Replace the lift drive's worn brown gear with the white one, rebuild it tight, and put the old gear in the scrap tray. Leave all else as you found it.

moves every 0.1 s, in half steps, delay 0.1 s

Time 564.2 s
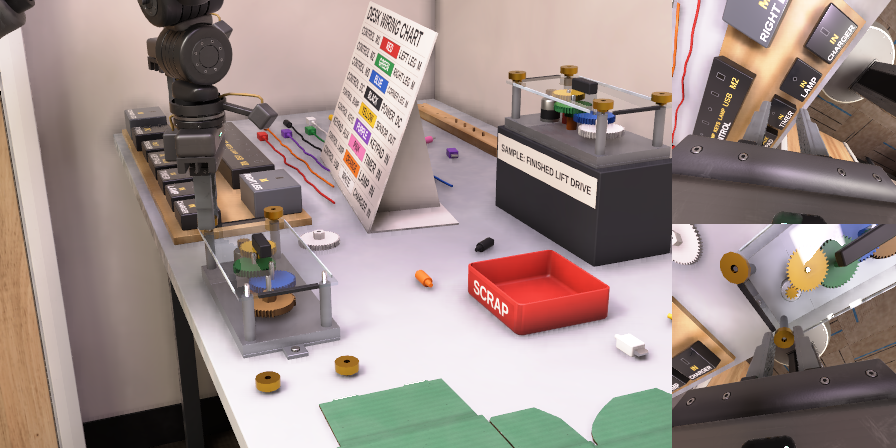C520 R458597524500600500507500400025e475491478 L441581601500600500421500439035e410491650

hold
hold
R500498502500500500515
R498498502500500500507
R498498502500502500500
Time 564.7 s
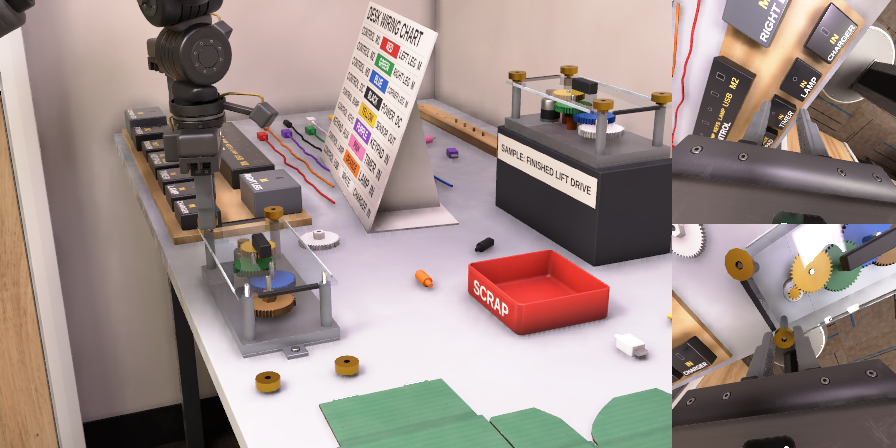C520 R458597525500600500510500400029e475491478 L441581601500600500421500439035e410491650

R500500500500502500496
hold
hold
R500500500500500500496
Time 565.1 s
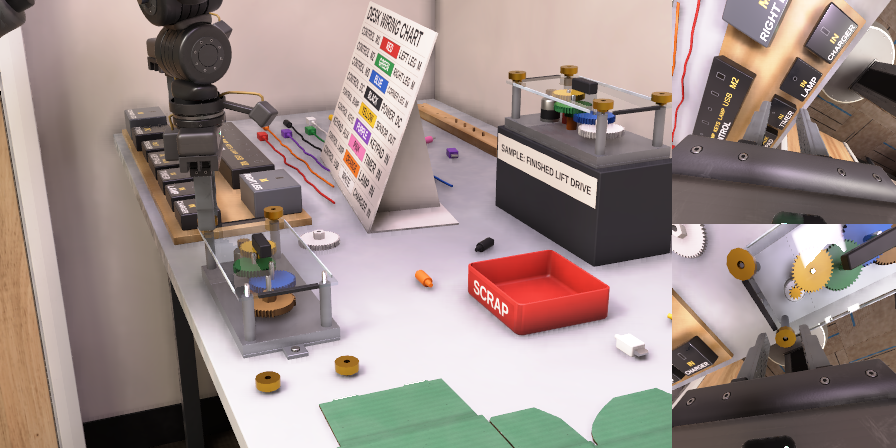C520 R458597525500600500509500400036e475491478 L441581601500600500421500439035e410491650

R498500500500500500496
hold
hold
R500500500500512500500
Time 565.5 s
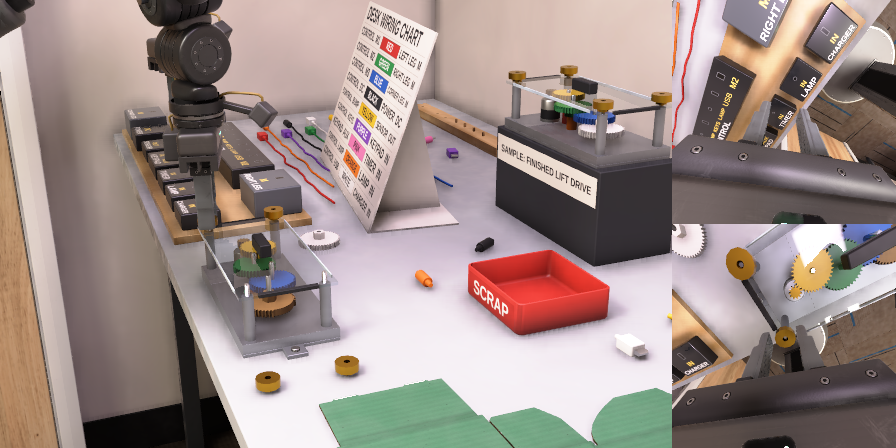C520 R458597525500600500509500400032e475491478 L441581601500600500421500439035e410491650

R500500500500534500500
R500500500500562500500
R500500500500588500500e500502496
R500500500500606500500e500500496
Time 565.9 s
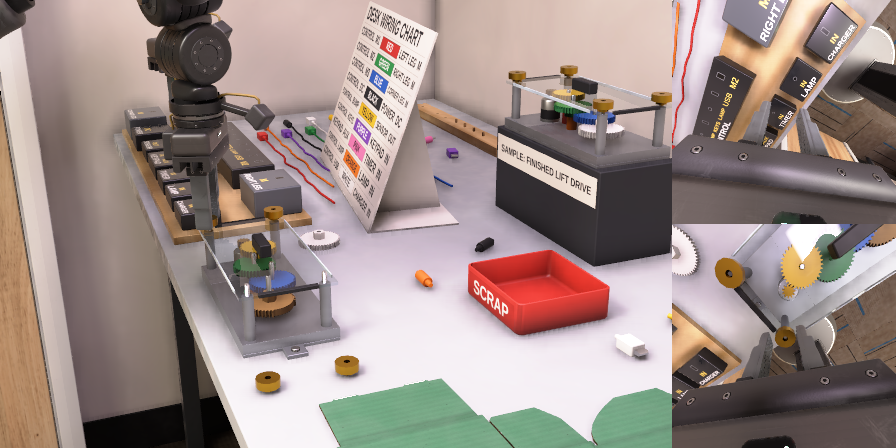C520 R458597525500600500486500401032e476491478 L441581601500600500421500439035e410491650

R498500500500612500500e502502498
R498498500500612500500e504502498
R498500500500614500500e504504498
R500500500500614500500e502504498
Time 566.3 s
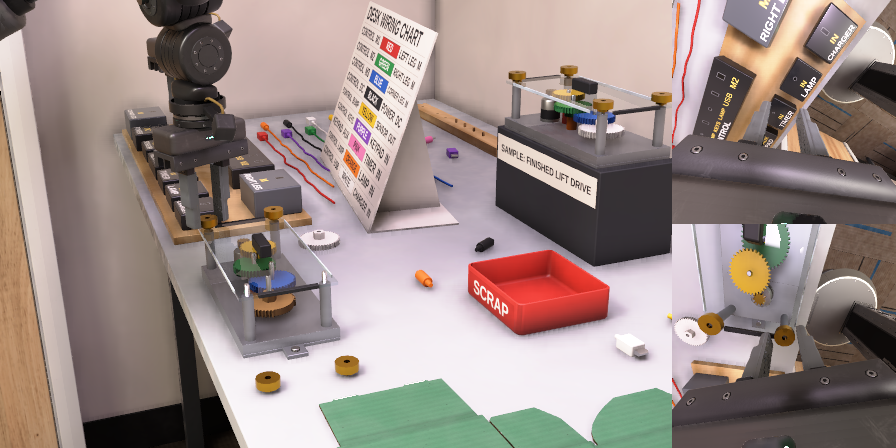C520 R458597525500600500415500447032e476492478 L441581601500600500421500439035e409491650

R500500500500614500500e502504496
R500500498500614500500e502504496
R500500498500612498500e502504498
R500500500500612498500e502504500
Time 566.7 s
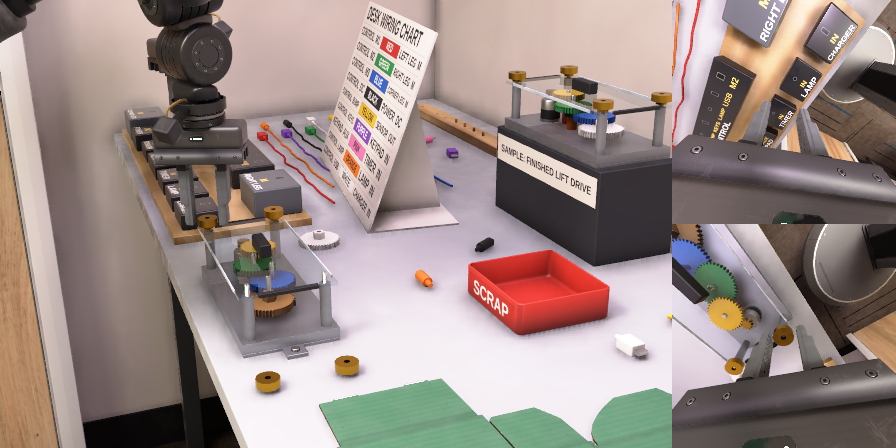C520 R458597525500600500401500515032e476493477 L441581601500600500421500439035e409491650

R500500500500612500500e502504500
R500500500500612500500e504504498
R500500500500612500500e502504498
R500500500500612500500e502504498
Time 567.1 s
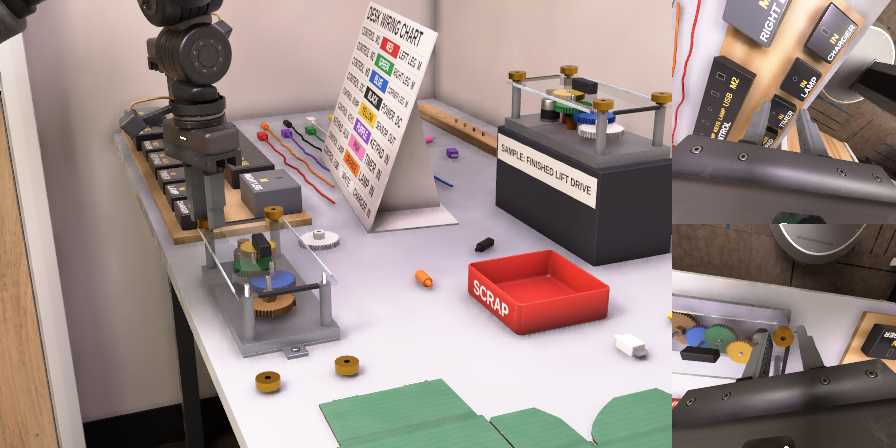C520 R458597525500600500442500582032e477493477 L441581601500600500421500439035e409491650

R500498500500614500500e502502498
R500498500500612500500e502504498
R500500498500614500500e502504498
R500500498500612500500e502504500
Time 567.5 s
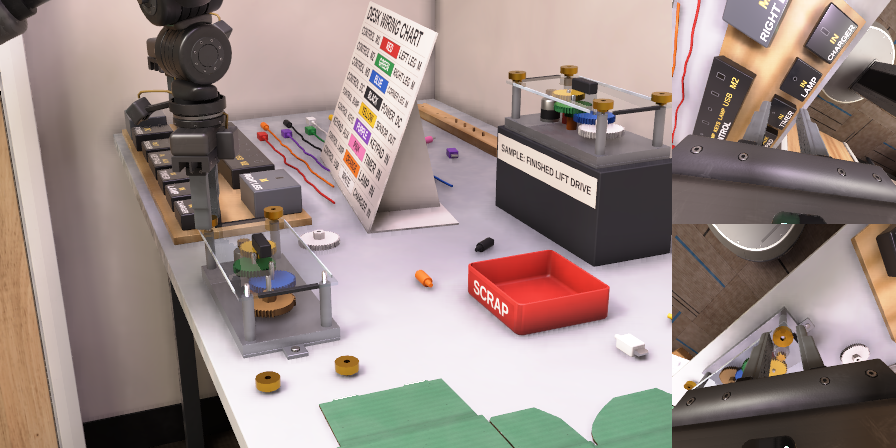C520 R458597525500600500529500596032e477494476 L441581601500600500421500439035e409491650

R500500500500612500500e502504500
R500500502500614500500e502506500
R500500502500612500500e502506500
R500500500500612500500e502504500
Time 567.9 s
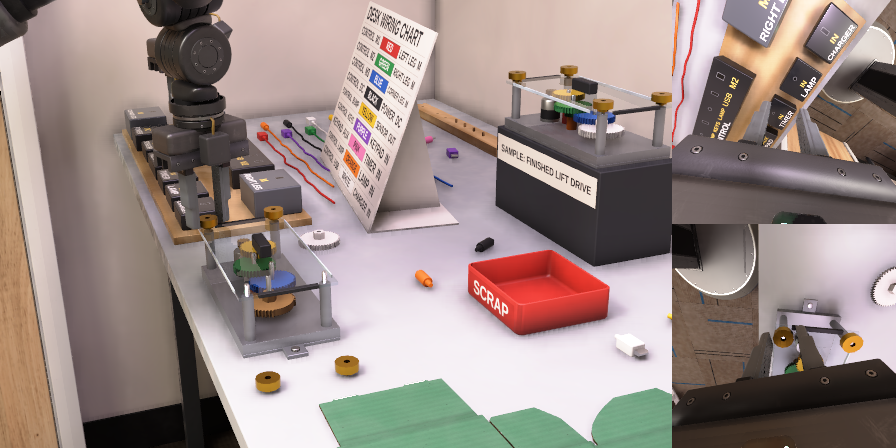C520 R458597525500600500584500555032e478495476 L441581601500600500421500439035e410491650

R500500500500614500500e502504498
R500500500500600500500e502504498
R500500500500578500500e502502498
R500500500500552500500
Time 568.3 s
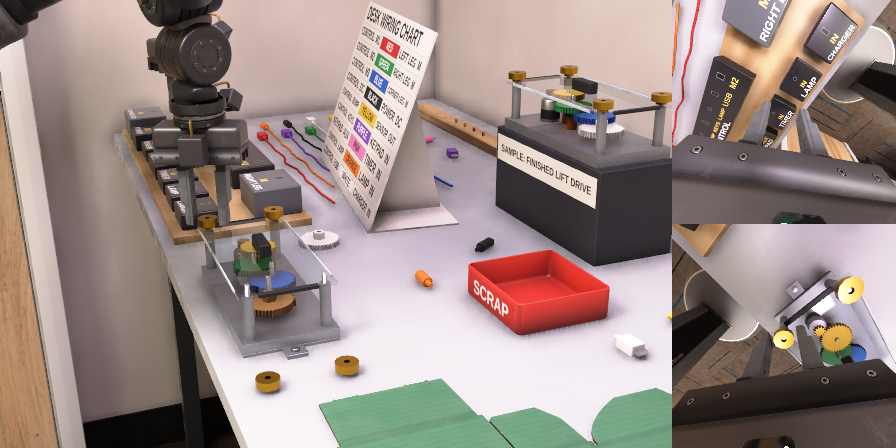C520 R458597525500600500598500480032e478496476 L441581601500600500421500439035e409491650

R500500500500524500500
hold
hold
R498500498500500500496
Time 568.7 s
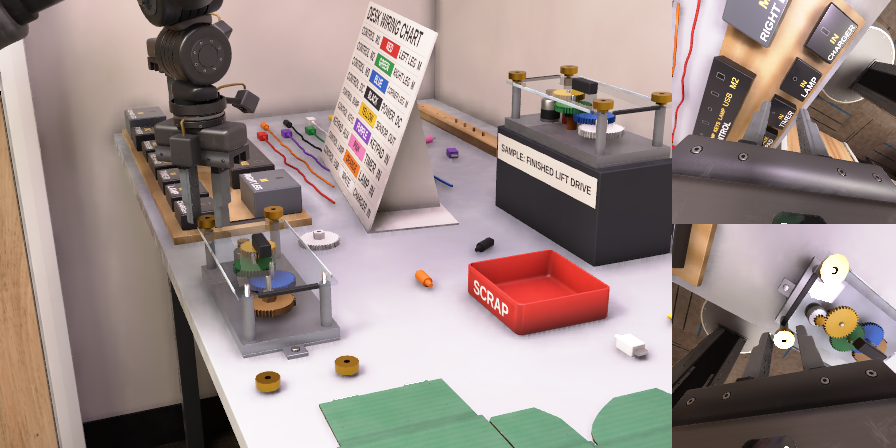C520 R458597525500600500591500458032e478496476 L441581601500600500421500439035e409491650

hold
R500500500
R500500500500500500496
R500500500
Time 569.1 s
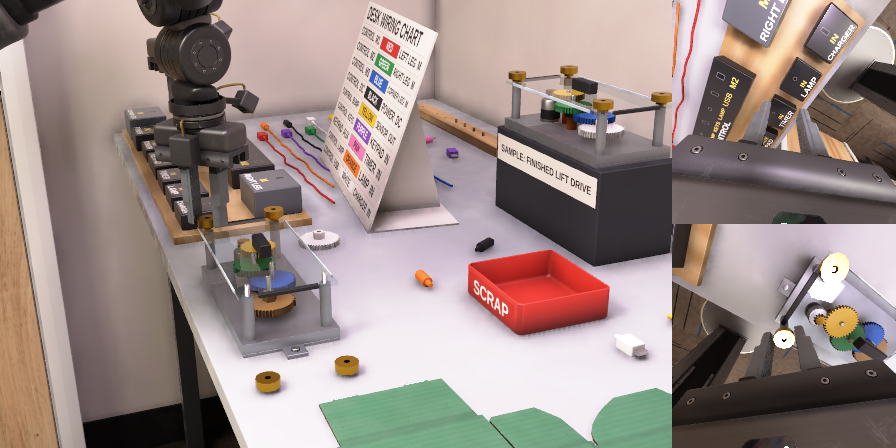C520 R458597525500600500591500458025e478496476 L441581601500600500421500439035e409491650

R500500500500500500496
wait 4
R500500500500476500500
R500498500500450500500
R500498500500422500500
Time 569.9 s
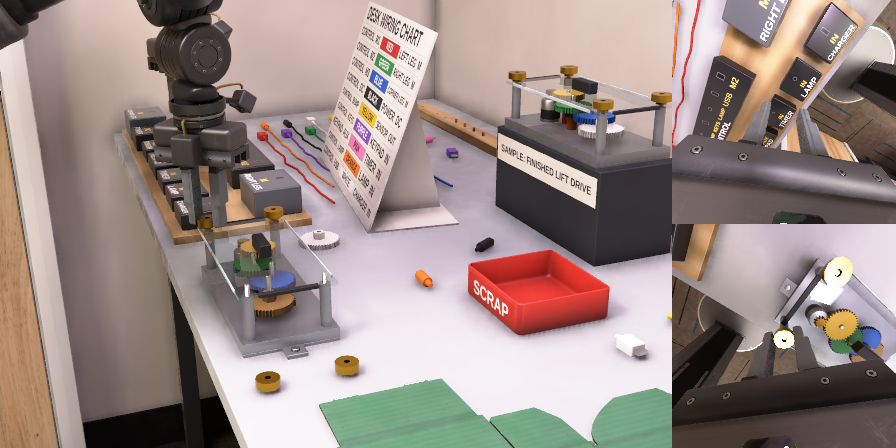C520 R458597525500600500595500468024e478496476 L441581601500600500421500439035e409491650

R500498500500402500500e496492500
R500500498500390500496e496490502
R500500500500388500500e496492502
R502500500500388500500e498494502
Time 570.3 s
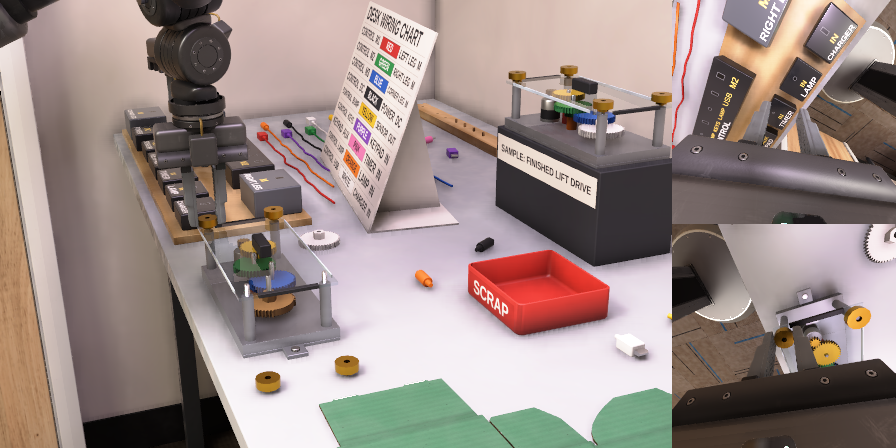C520 R458597525500600500593500536024e478496476 L441581601500600500421500439035e409491650

R502500500500386500500
R502500500500388500500
R502500500500386500500
R504500502500386500500e496492504
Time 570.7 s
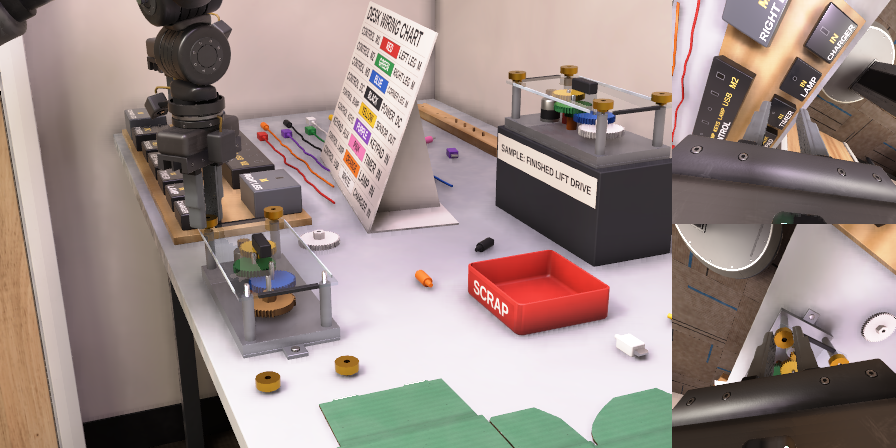C520 R457597525500600500539500592024e477495476 L441581601500600500421500439035e410491650

R504500502500388498500e494490504
R504500502500386498500e496492504
R504500504502386498500e498494502
R504500504502386500500e498494502
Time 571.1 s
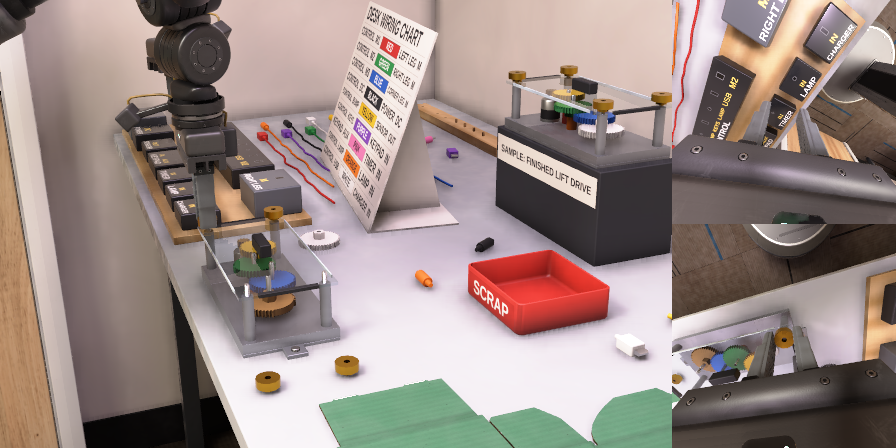C520 R457597524500600500460500592024e477494477 L441581601500600500421500439035e409491650

R502500504502388500500e498496500
R502500504502388500500e498496500
R502498504502388500500e498496500
R502498506502388500500e498496500
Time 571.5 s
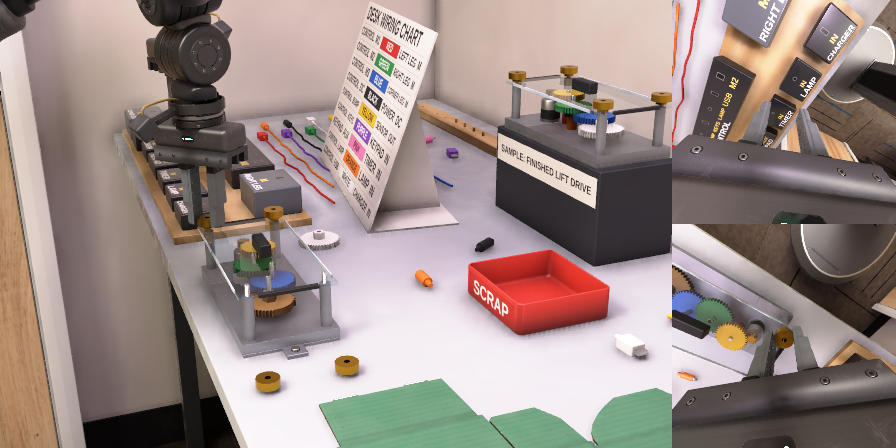C520 R458597524500600500403500525024e476492477 L441581601500600500421500439035e410491650

R500498506502386500500e496496500
R500498506502386500500e496496502
R500498506502386500500e498496502
R498498506502386500500e498496502
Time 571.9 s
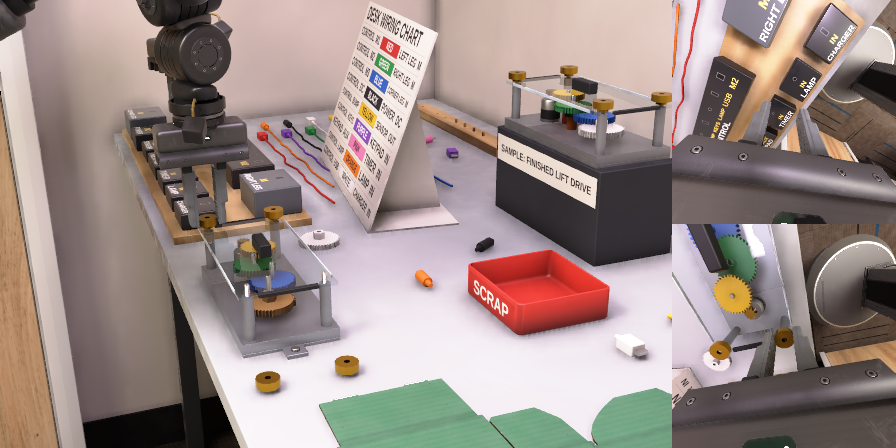C520 R458597524500600500410500457024e476492477 L441581601500600500421500439035e409491650

R498498506500386502500e498496502
R498498504500386502500e496496500
R498498504500392502500e498496500
R498498504502410500500e498496500
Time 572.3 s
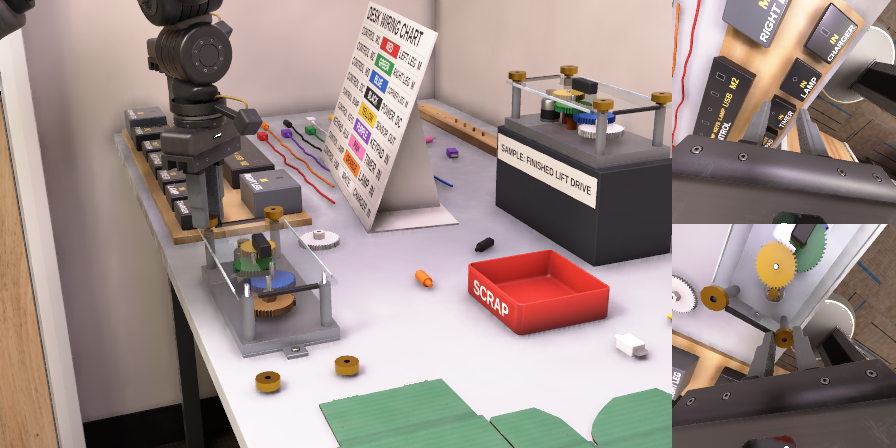C520 R458597524500600500469500405024e475491478 L441581601500600500421500439035e410491650

R498498502502434500500
R498498502500464500500
R498498502500486500500
hold
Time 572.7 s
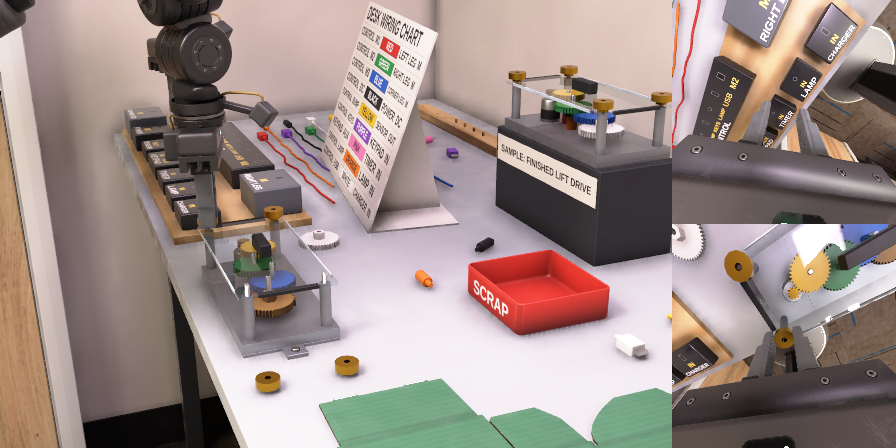C520 R458597524500600500509500400024e475490478 L441581601500600500421500439035e409491650

hold
R498498502500500500515
R498498502500500500508
hold
hold
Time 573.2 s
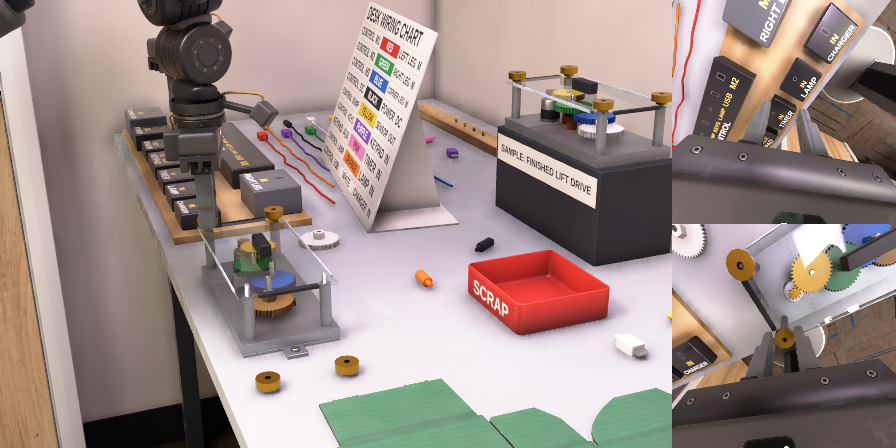C520 R458596525500600500510500400032e475490478 L441581601500600500421500439035e409491650

R498500500500506500500
R500500500500524500500
R500502500500546502500
R500502500500576500500
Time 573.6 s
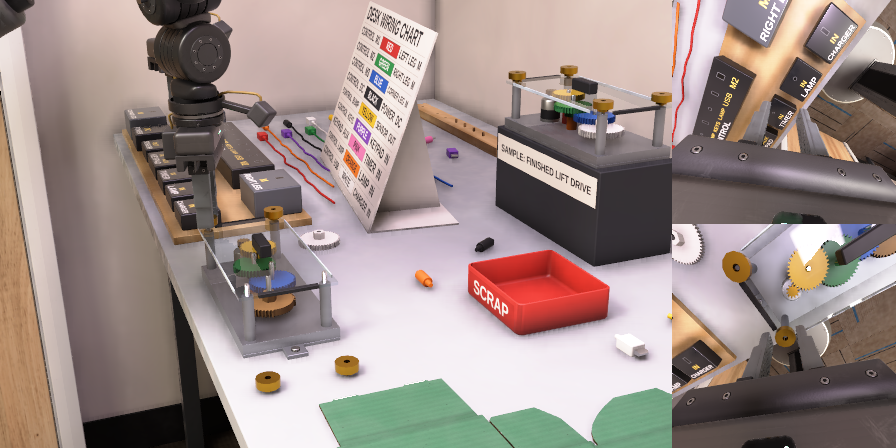C520 R458596525500600500499500400032e475490478 L441581601500600500421500439035e409491650

R500500498500600500500e502502498
R500500500500610500500e500500498
R500500500500612500500e500502498
R498500500500612500500e502504498
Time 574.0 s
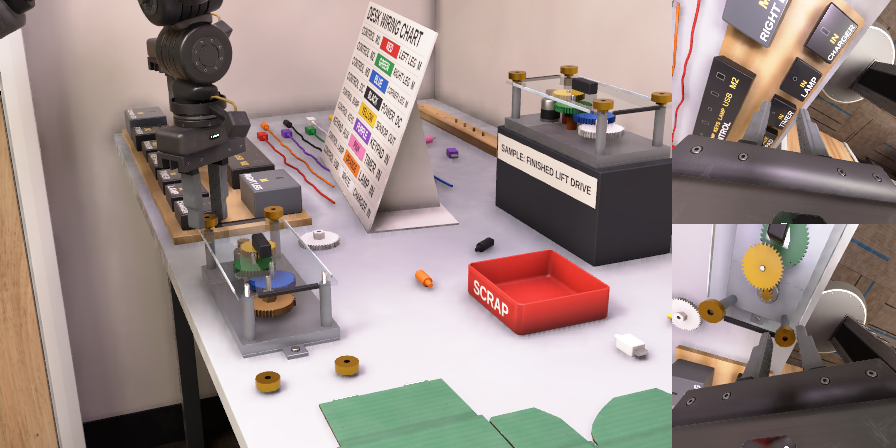C520 R458597525500600500427500431032e476492478 L441581601500600500421500439035e409491650

R500498498500612500500e504502496
R500498498500614500500e504504496
R500500500500614500500e502504498
R500500500500612500500e502504498
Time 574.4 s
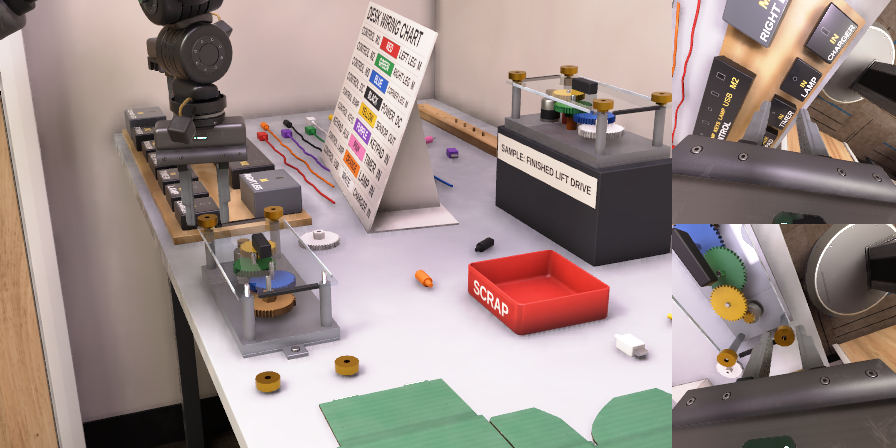C520 R458596525500600500400500506032e476492477 L441581601500600500421500439035e410491650

R500500500500612498500e502504498
R500500500500612498500e502504500
R498500500500612500500e502504500
R500500502500614500500e502504500
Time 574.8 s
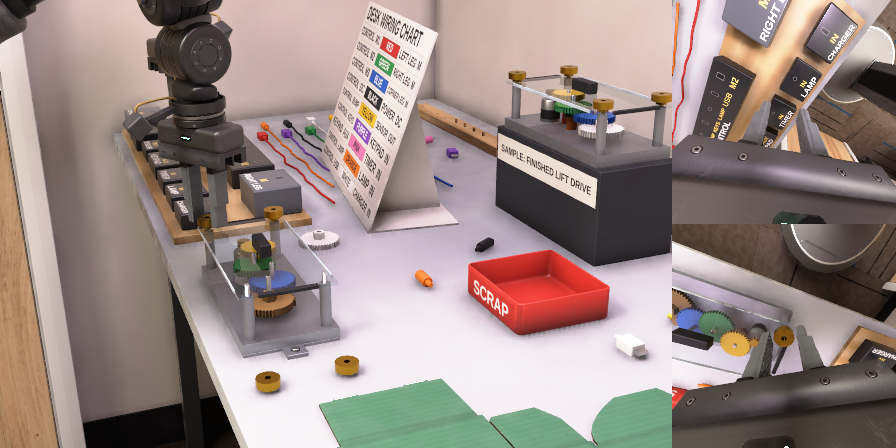C520 R458596525500600500427500568032e476493477 L441581601500600500421500439035e409491650

R500500500500614500500e502504500
R500500500500612500500e502504500
R500500500500612500500e502504498
R500500500500612500500e502506498
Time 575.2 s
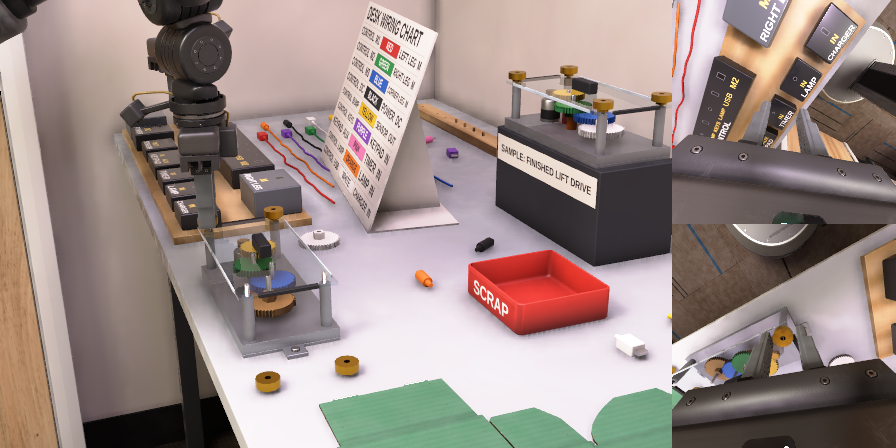C520 R458596525500600500499500600032e477494476 L441581601500600500421500439035e410491650

R500498500500614500500e502504498
R500500500500612500500e502502500
R500500500500612500500e502504500
R500500500500612500500e502504498
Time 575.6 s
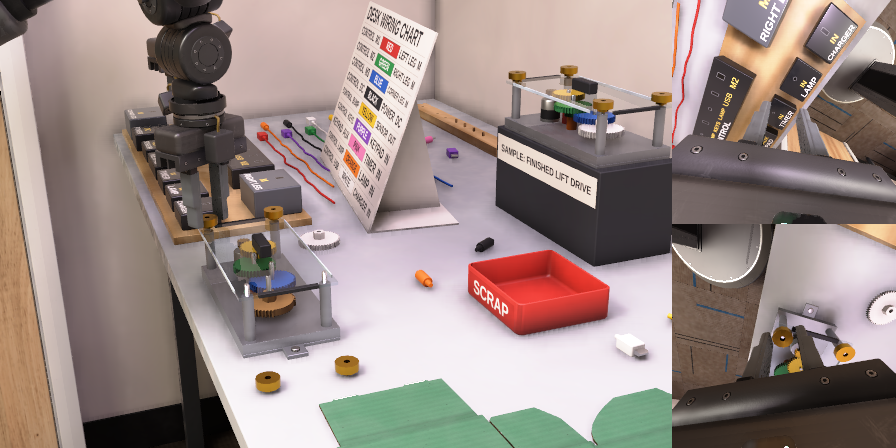C520 R458596525500600500572500570032e477494476 L441581601500600500421500439035e410491650

R500500500500612500500e502504498
R500500500500614500500e502504498
R500500500500610500500e502504498
R500500500500590500500e502504498
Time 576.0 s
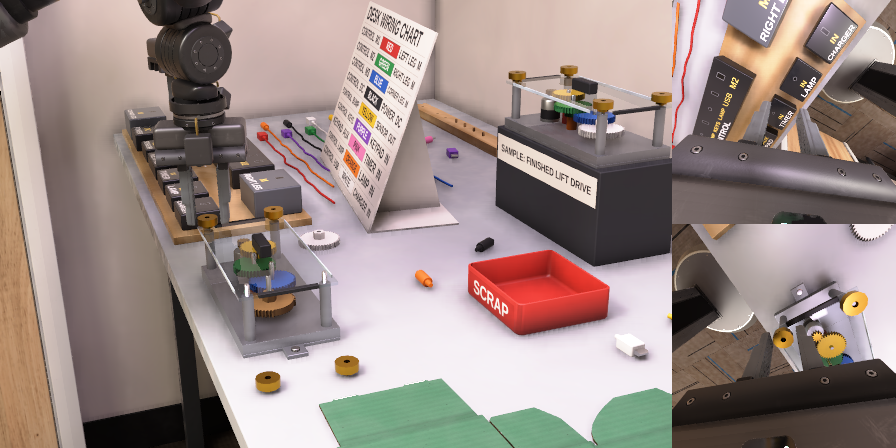C520 R458596525500600500599500488032e478496476 L441581601500600500421500439035e409491650

R498500498500566500500e502502498
R498500498500536500500
hold
hold
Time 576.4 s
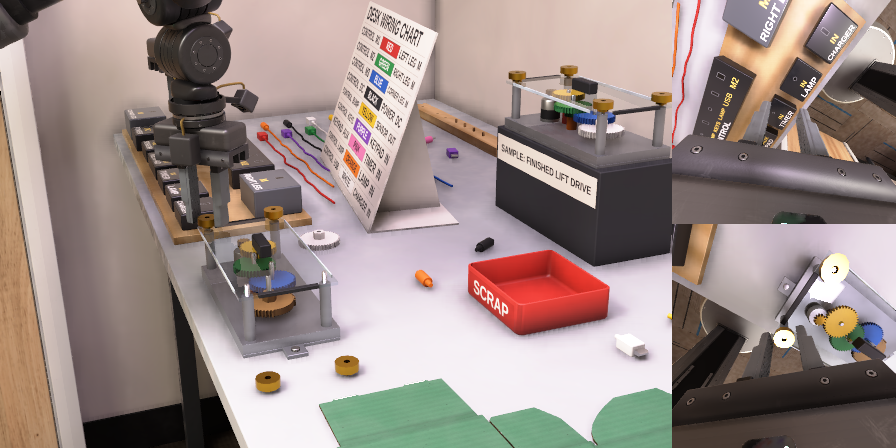C520 R458597525500600500591500458032e478496476 L441581601500600500421500439035e409491650

R500498500500500500496
hold
hold
R500500500500500500496
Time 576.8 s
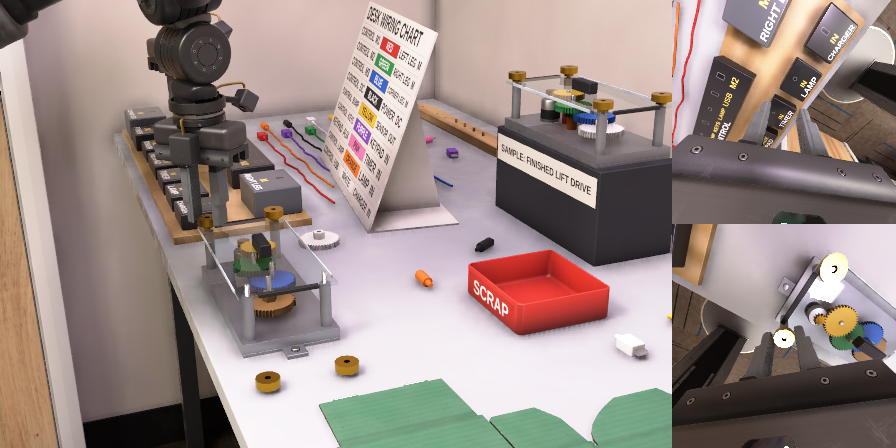C520 R458596525500600500591500458028e478496476 L441581601500600500421500439035e409491650

hold
R500500500500500500496
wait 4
R500500500500478500500
R500500500500452500500
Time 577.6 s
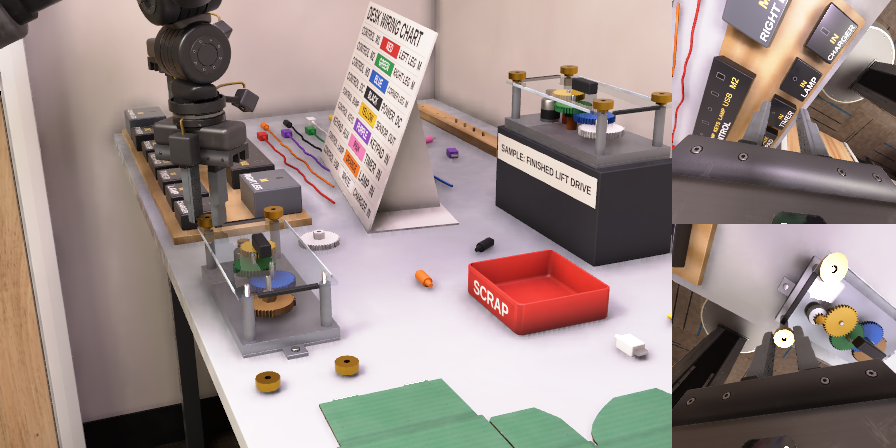C520 R458596525500600500593500463025e478496476 L441581601500600500421500439035e409491650

R500500502500422500500
R500500502500400500500e498494502
R500500502500390500500e496492502
R500500502500386500500e498494502
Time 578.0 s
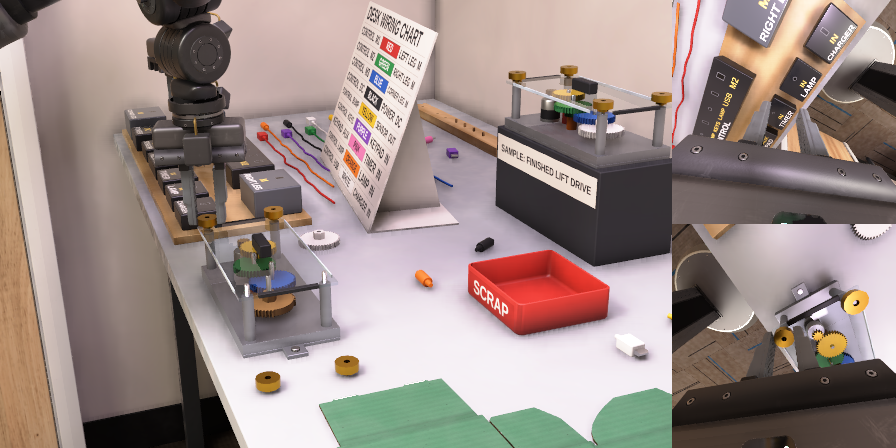C520 R458596525500600500599500517025e478496476 L441581601500600500421500439035e409491650

R500500500500386500500e498496502
R500500500500388500500e498496502
R502500502500388500500e498496502
R502500502500386500500e498496502
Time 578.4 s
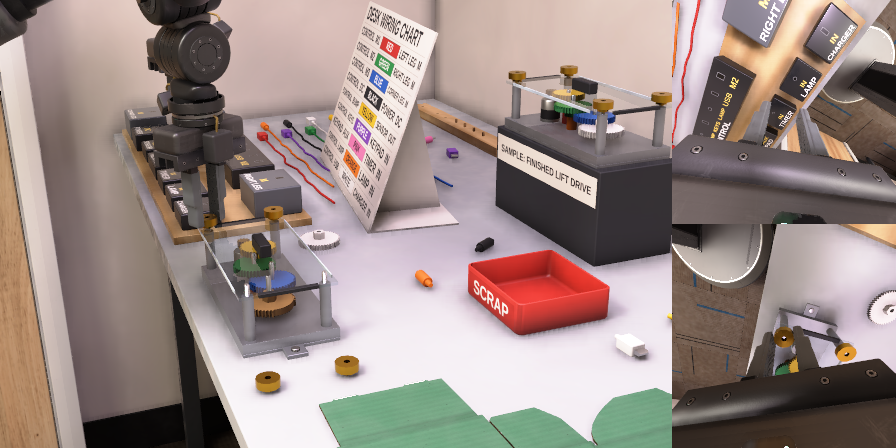C520 R458596524500600500556500583025e477495476 L441581601500600500421500439035e410491650

R502500502500388500500e498496502
R502500502500388500500e496496502
R502500502500386500500e496496502
R502500502500386500500e498496502
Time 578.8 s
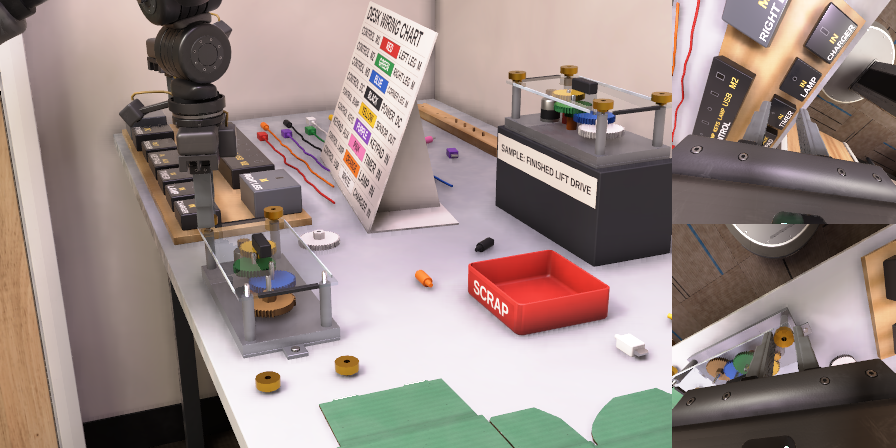C520 R458596524500600500480500598025e477494476 L441581601500600500421500439035e409491650

R502500504502386500500e498496502
R502500504502386500500e498494502
R502500504502388500500e498496502
R500500504502388500500e498496500
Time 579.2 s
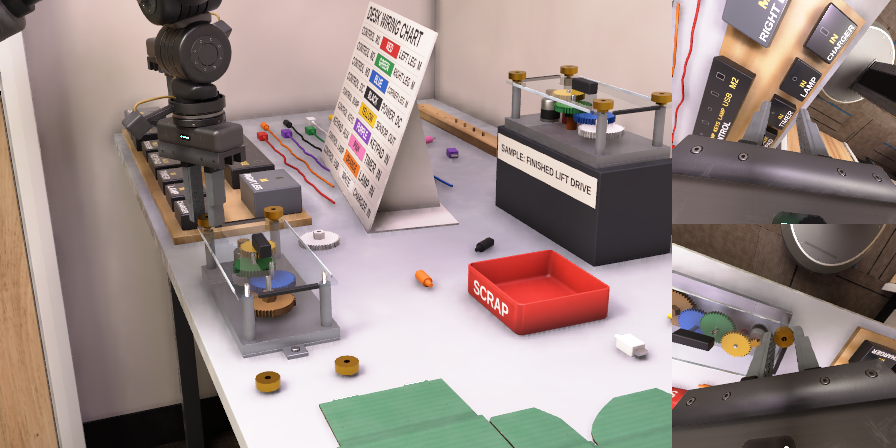C520 R458596524500600500415500553025e476493477 L441581601500600500421500439035e409491650

R500500504502388500500e498498500
R500502504502388500500e498498502
R500502504502386500500e498496502
R500500504500386500500
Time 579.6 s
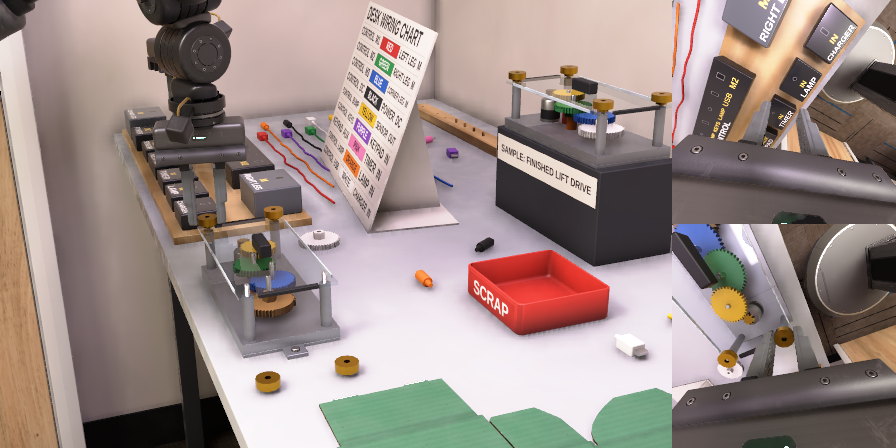C520 R458596524500600500403500475025e476492477 L441581601500600500421500439035e409491650

R500500504500388500500
R500500504500388500500
R500500504500386502500e498496500
R500500504500390502500e496494500
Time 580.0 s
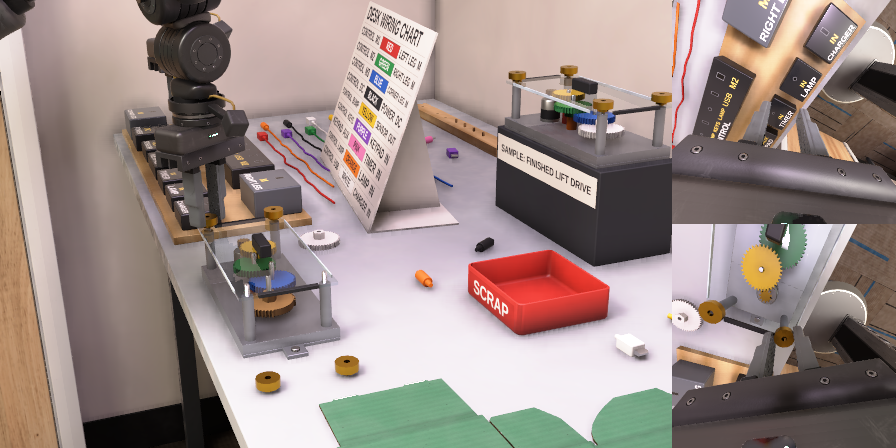C520 R458596524500600500460500408025e475491478 L441581601500600500421500439035e410491650

R500500502500410500500e498494500
R500500502502434500500e500496500
R500500502500462500500e500498500
hold
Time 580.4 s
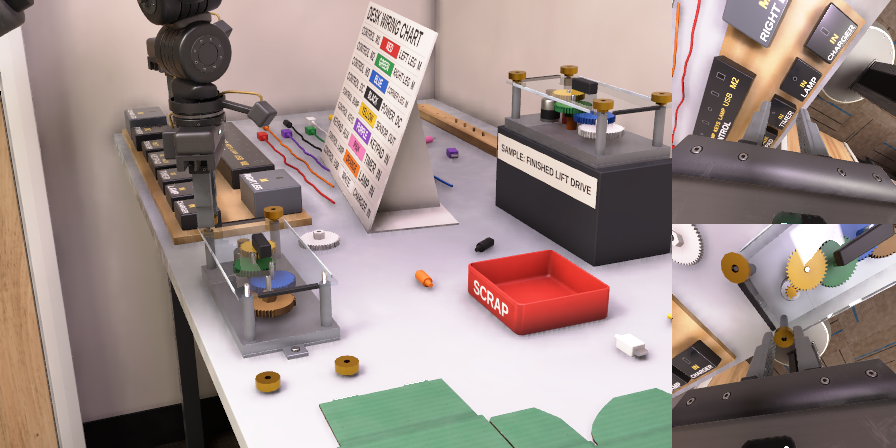C520 R458596524500600500506500400025e475490478 L441581601500600500421500439035e409491650

hold
hold
hold
R500500502502500500514
R500500502502500500507
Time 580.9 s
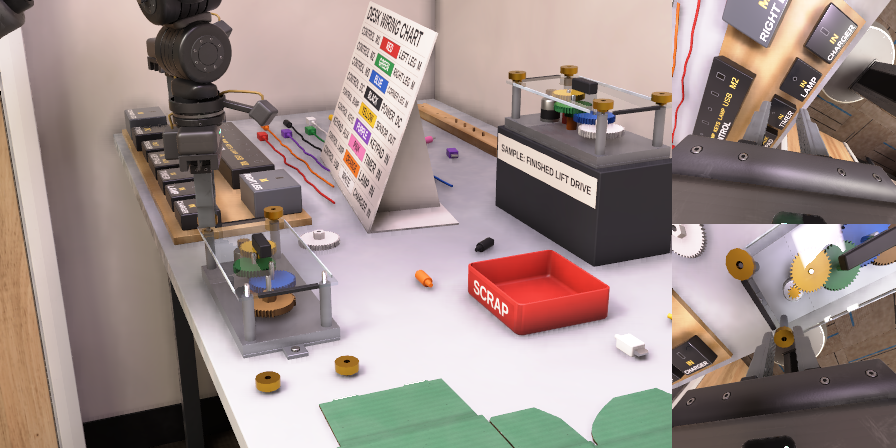C520 R458596524500600500509500400025e475490478 L441581601500600500421500439035e409491650

hold
R500500500500502500500
R500500500500514500500
R500500500500534500500
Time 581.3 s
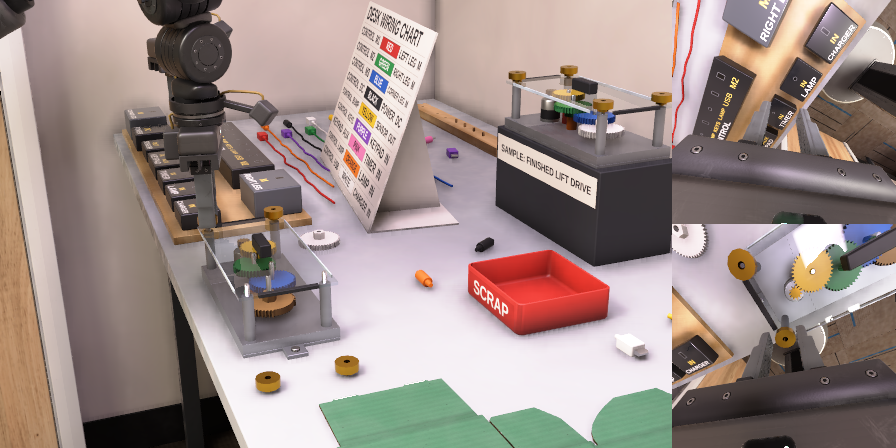C520 R458596525500600500508500400032e475490477 L441581601500600500421500439035e409491650

R500500500500562500500
R498500500500590500500e502500502
R498500500500606500500e500500502
R500500500500612500500e502502500
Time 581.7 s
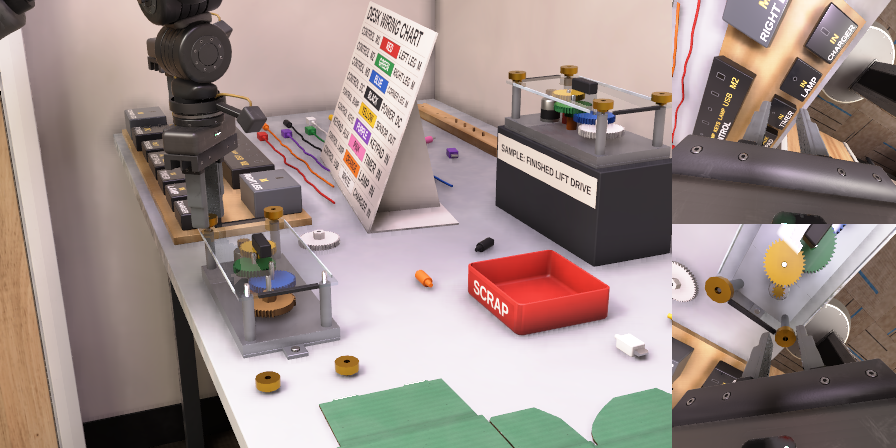C520 R458596525500600500451500413032e475491478 L441581601500600500421500439035e409491650

R500500500500612500500e502506498
R500500500500614500500e502504498
R500500498500612500500e502504498
R500500498500614500500e504504498
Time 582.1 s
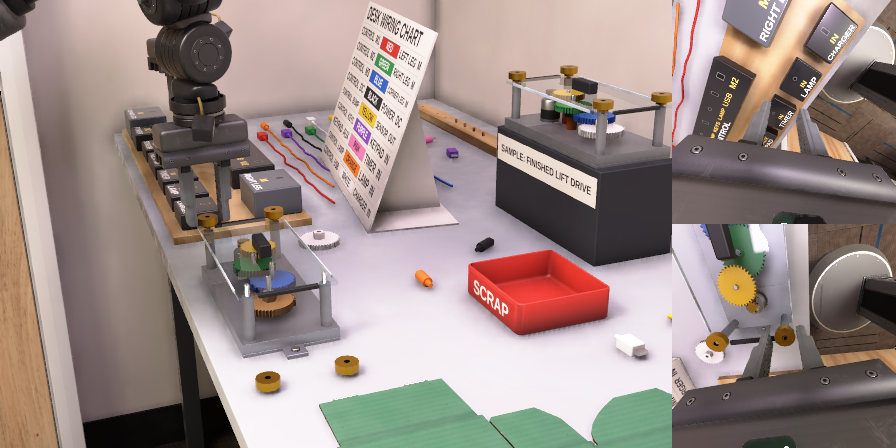C520 R458596525500600500403500475032e476492477 L441581601500600500421500439035e409491650

R500500500500614500500e504504498
R498500500500612500500e502504498
R500500500500614500500e502504498
R500500500500612500500e502504498
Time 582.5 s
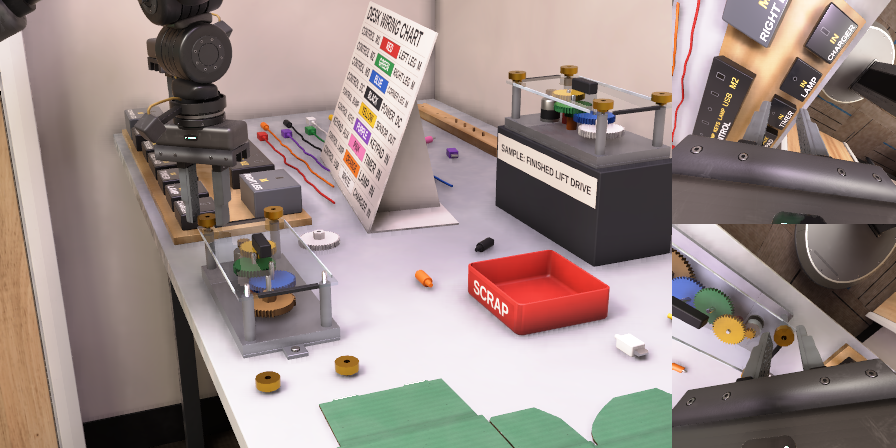C520 R458596525500600500410500544032e476492477 L441581601500600500421500439035e410491650

R500498500500612500500e502504498
R500500500500612500500e502504500
R500500500500612500500e502504500
R500500500500612500500e502504500
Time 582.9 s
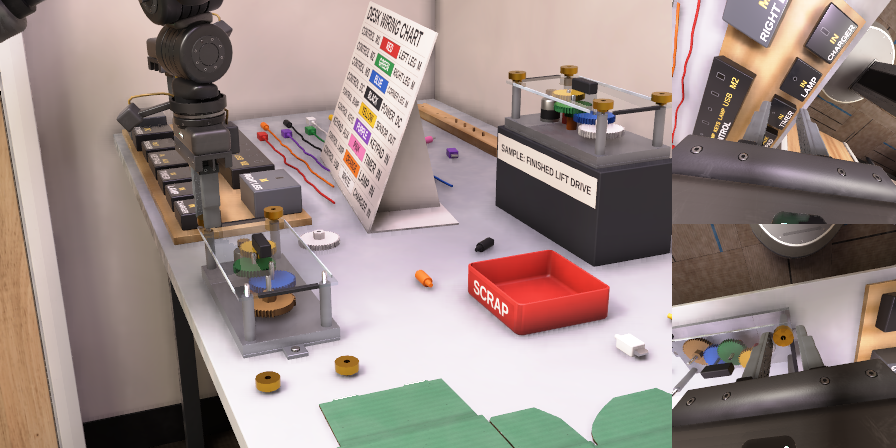C520 R458596525500600500469500595032e477493476 L441581601500600500421500439035e410491650

R500500500500612500500e500506500
R500500500500614500500e500504500
R498500500500612500500
R498498500500612500500
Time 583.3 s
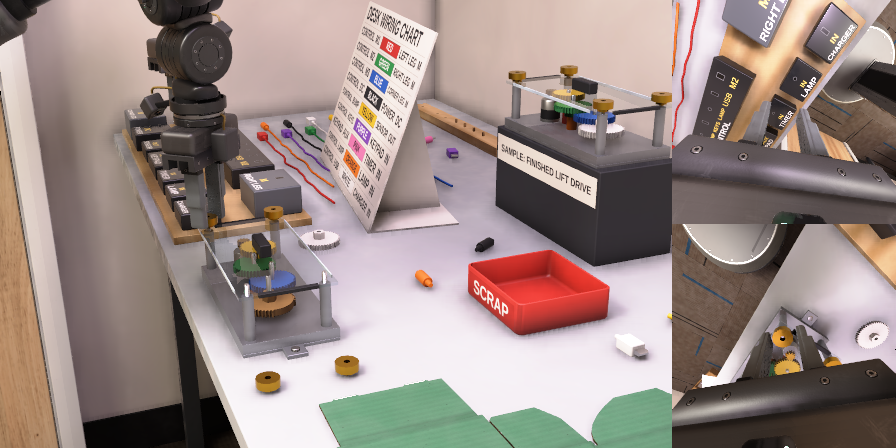C520 R458596525500600500547500588032e477494476 L441581601500600500421500439035e410491650

R500500500500612500500
R500502500500612500500e500504502
R500502500500614500500e500500502
R500500500500614500500e500502500
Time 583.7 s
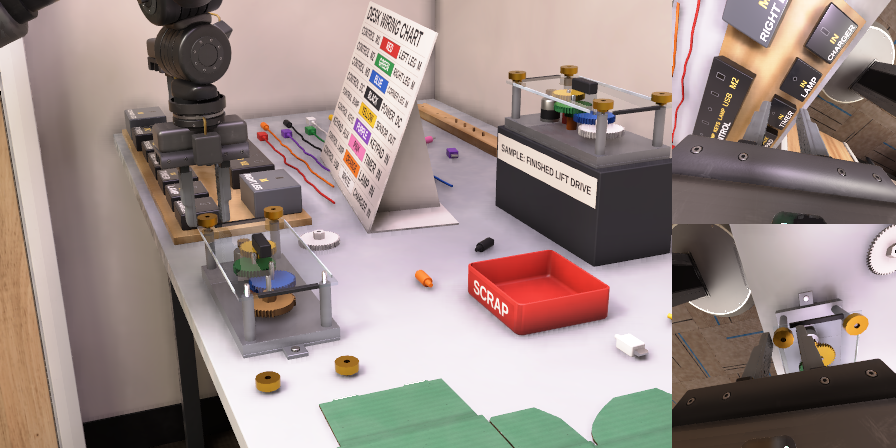C520 R458597525500600500596500527032e478495476 L441581601500600500421500439035e409491650

R500500500500600500500e502504498
R500500500500580502500e502504498
R500500500500552502500
R500500500500524500500
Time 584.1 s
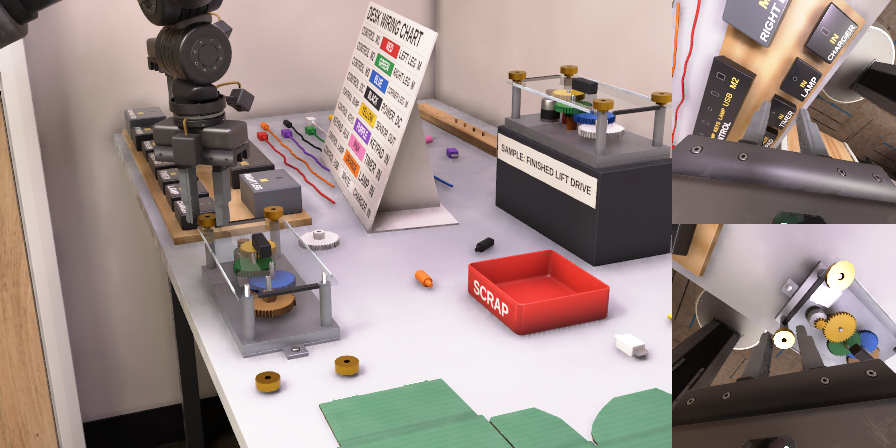C520 R458596525500600500593500463032e478496476 L441581601500600500421500439035e409491650

hold
hold
R498500498500498500496
hold
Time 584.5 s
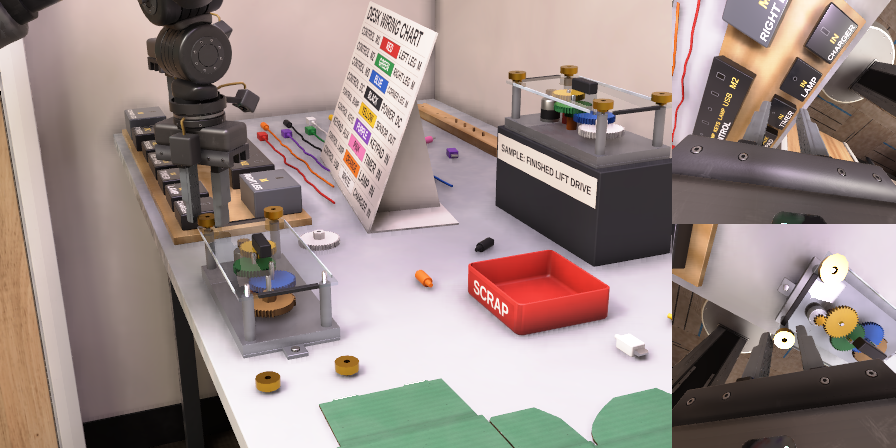C520 R458597525500600500591500458032e478496476 L441581601500600500421500439035e410491650

R500500500
R500498500500500500496
hold
R500498500500500500496
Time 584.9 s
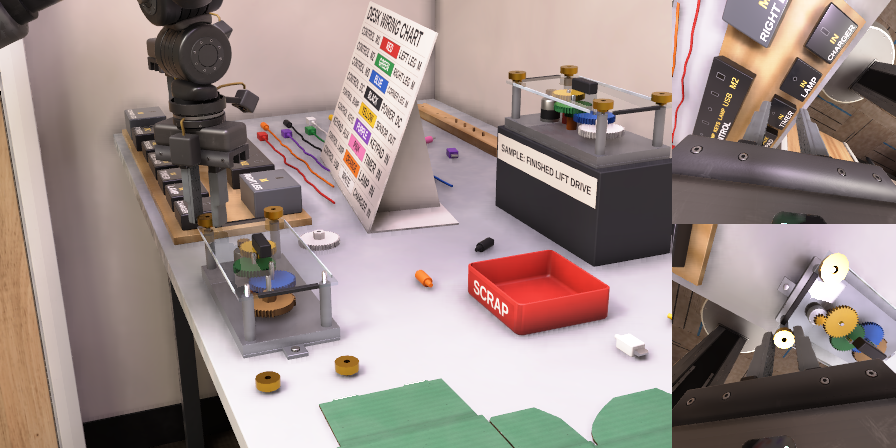C520 R458597525500600500591500458026e478496476 L441581601500600500421500439035e410491650

hold
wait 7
R500496500500478500500
R500496500500452500500
R500496500500422500500
